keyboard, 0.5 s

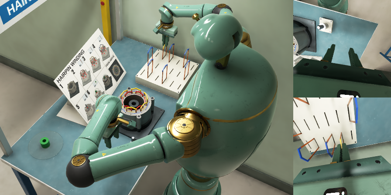R 123 1186 1465, 0 100 0, -88 0 48, 4. L -115 1113 770, 1 100 0, -49 0 -87, 44. Base. Camera 1334, 1 74 67, 100 -2 0

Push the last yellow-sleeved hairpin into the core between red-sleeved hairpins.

R> d1 r24 x3
